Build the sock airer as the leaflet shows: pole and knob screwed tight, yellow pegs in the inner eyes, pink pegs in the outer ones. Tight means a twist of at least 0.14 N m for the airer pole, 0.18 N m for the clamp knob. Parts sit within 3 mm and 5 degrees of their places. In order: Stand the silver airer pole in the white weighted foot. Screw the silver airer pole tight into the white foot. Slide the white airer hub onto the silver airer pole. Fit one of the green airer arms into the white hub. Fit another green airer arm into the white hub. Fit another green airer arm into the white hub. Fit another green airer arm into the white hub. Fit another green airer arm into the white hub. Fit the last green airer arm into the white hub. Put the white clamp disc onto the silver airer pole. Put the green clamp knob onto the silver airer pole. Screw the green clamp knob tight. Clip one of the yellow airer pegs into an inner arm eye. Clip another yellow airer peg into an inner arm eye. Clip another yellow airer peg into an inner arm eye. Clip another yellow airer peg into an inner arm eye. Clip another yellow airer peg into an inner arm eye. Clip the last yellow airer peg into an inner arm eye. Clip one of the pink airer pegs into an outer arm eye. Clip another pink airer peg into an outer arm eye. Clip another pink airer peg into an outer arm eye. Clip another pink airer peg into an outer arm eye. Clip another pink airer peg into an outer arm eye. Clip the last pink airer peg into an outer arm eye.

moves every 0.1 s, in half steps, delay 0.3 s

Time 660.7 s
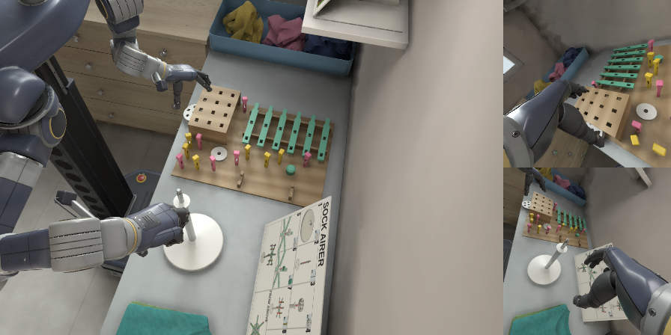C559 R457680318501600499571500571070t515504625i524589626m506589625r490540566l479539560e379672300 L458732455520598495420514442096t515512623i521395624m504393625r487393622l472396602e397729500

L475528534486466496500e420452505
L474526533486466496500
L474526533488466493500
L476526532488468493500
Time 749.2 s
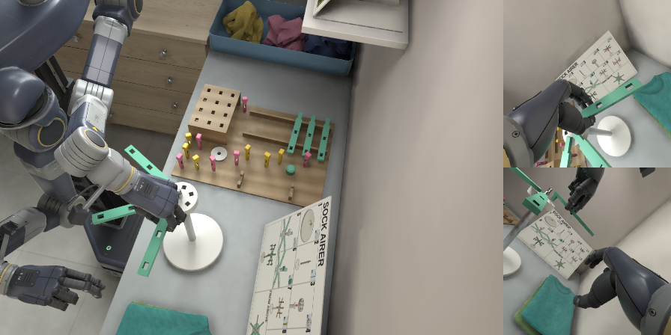C559 R414711298556581483582443500070t515504625i524589626m506589625r490540566l479539560e379734358 L456691330504600499403504526016t514470624i524440625m506439625r490457556l478458551e406680403

hold
hold
L501500504
hold
hold
L499500502
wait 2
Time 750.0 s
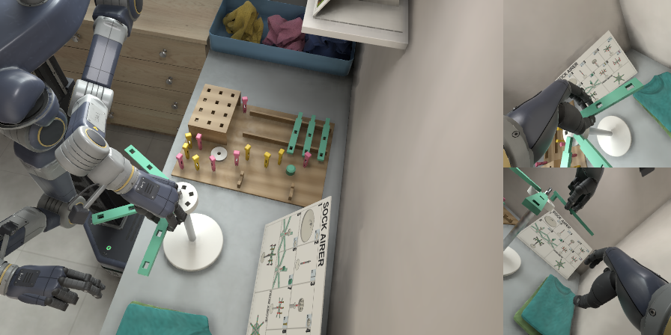C559 R414711298556581483582443500070t515504625i524589626m506589625r490540566l479539560e379734358 L456691330504600499403504526016t514470624i524440625m506439625r490457556l478458551e406680403

L500504500
L500506500499498498500
L500506500t505468486i497517494
L498506501498498499500
L501506502
L501506502498498499500
hold
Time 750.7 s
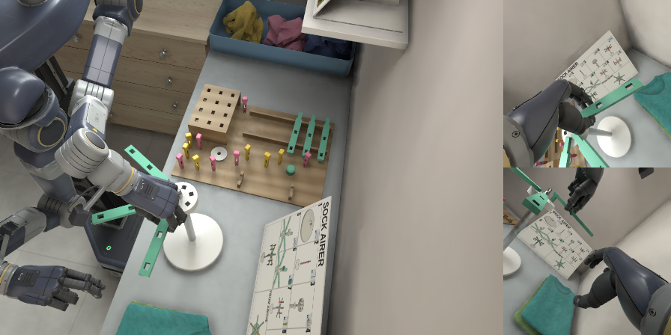C559 R414711298556581483582443500070t515504625i524589626m506589625r490540566l479539560e379734358 L456691330505600499403505525016t515470624i524440625m506439625r490457556l478458551e406680403

hold
hold
Le509506502
L501502502498502499500
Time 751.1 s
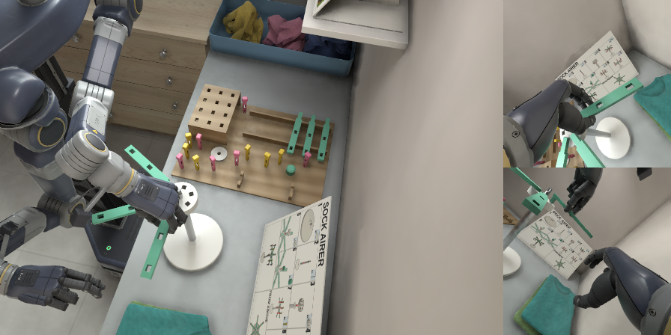C559 R414711298556581483582443500070t515504625i524589626m506589625r490540566l479539560e379734358 L456692330505600497403506523016t515470624i525440626m506440625r490457556l478458551e406681403

L501502504
L499500502498502499500
hold
hold
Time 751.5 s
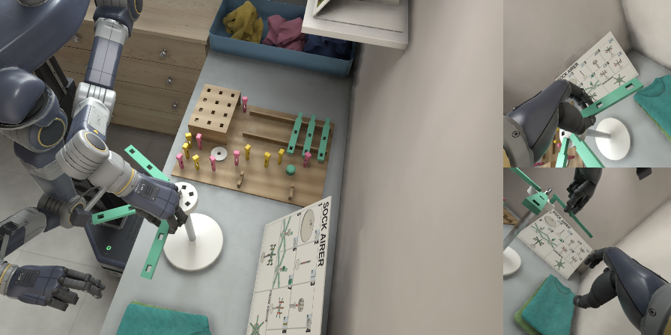C559 R414711298556581483582443500070t515504625i524589626m506589625r490540566l479539560e379734358 L457693330506600496403507524016t515470624i525440626m506440625r490457556l478458551e407683403

hold
L501502504
L500504506
hold
hold
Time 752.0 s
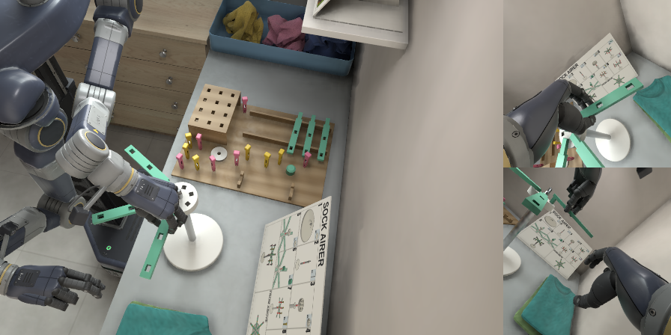C559 R414711298556581483582443500070t515504625i524589626m506589625r490540566l479539560e379734358 L456692330507600495403507525016t515470624i525440626m506440625r490457556l478458551e406683404

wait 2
L500500500
L500502500
L500504500
L501506502
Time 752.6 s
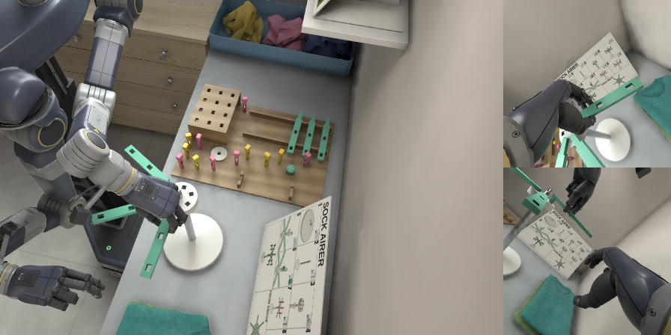C559 R414711298556581483582443500070t515504625i524589626m506589625r490540566l479539560e379734358 L456693330506600495403507525016t515470624i525440626m506440625r490457556l478458551e406684404

L501506504
L501506504
L501508502
L501510502
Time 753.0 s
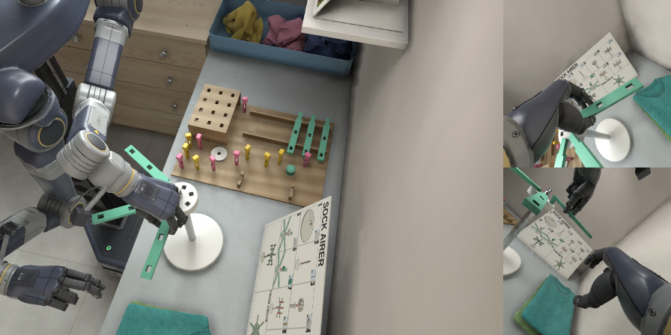C559 R414711298556581483582443500070t515504625i524589626m506589625r490540566l479539560e379734358 L457693330506600495403507525016t515470624i525440626m506440625r490457556l478458551e407684404

L501512502i496518492
L499512502
L499510502
L499510502
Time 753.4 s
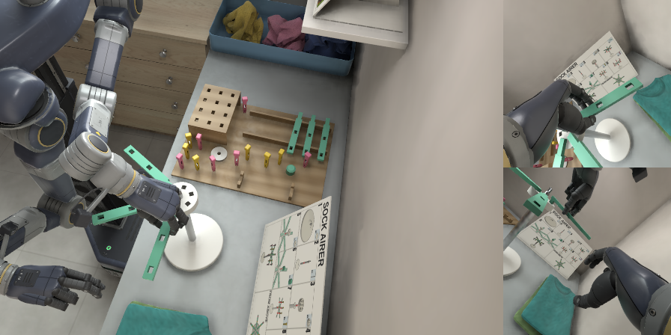C559 R414711298556581483582443500070t515504625i524589626m506589625r490540566l479539560e379734358 L457695330506600496403507525016t516470624i525440626m506440625r490457556l478458551e407685404

L501508502
L501506502
hold
L499502502t503469486i497518493
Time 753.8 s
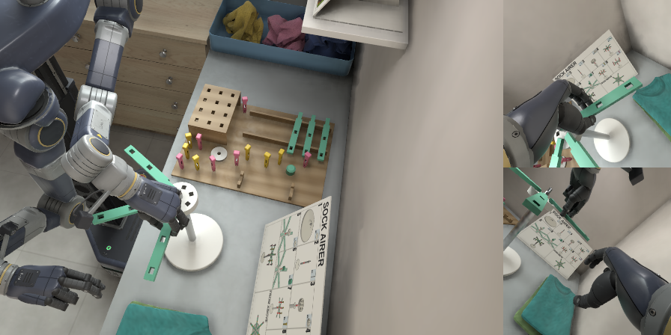C559 R414711298556581483582443500070t515504625i524589626m506589625r490540566l479539560e379734358 L457697330506600495403507525016t515470624i523440626m506440625r490457556l478458551e407686405

hold
hold
L495500504500504500500
L493500504500510500500
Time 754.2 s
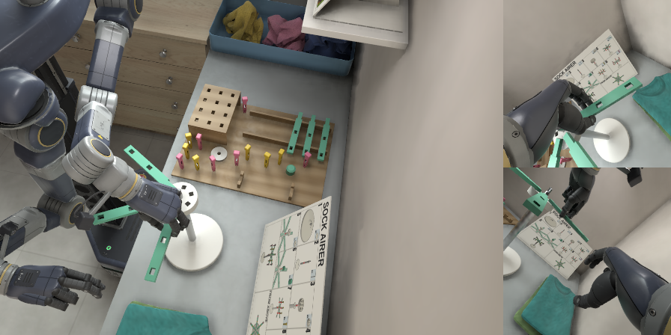C559 R414711298556581483582443500070t515504625i524589626m506589625r490540566l479539560e379734358 L457698330506600495403507525016t515470624i523440626m506440625r490457556l478458551e407687405

L489502505500516500500
L485502506500520500500
L482500509498526501500
L481498512498528501500
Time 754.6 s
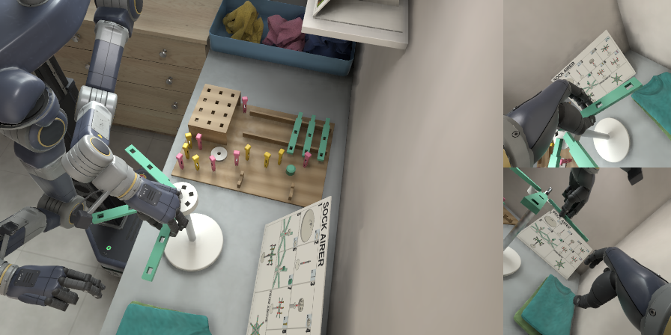C559 R414711298556581483582443500070t515504625i524589626m506589625r490540566l479539560e379734358 L456698330506600495404507528016t515470624i523439626m506440625r490457556l478458551e406688405

L479500512500530500500
L481502512500530500500
L481502514500528500500
L482502516500530500500
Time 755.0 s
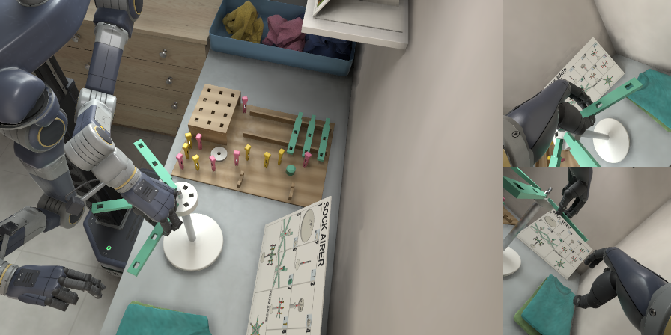C559 R414711298556581483582443500070t515504625i524589626m506589625r490540566l479539560e379734358 L453698331505600494411507545016t515470624i523440626m506440625r490457556l478458551e404693408

L482502518500530500500
L484502517500530500500
L485502519500530500500
L485502519500528500500
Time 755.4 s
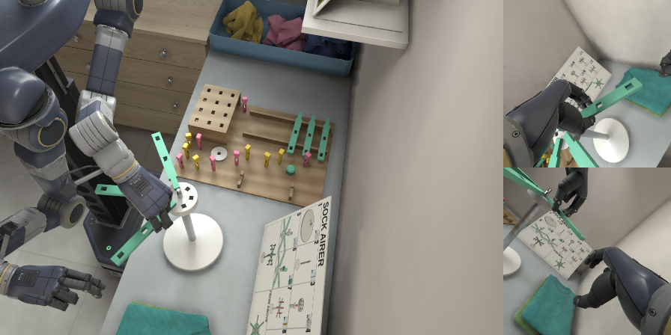C559 R414711298556581483582443500070t515504625i524589626m506589625r490540566l479539560e379734358 L448698334504600493424508564016t515470624i523440626m506440625r490457556l478458551e402697410

L487502518500528500500
L487502520500530500500
L490500522501530502500
L490500522501528502500
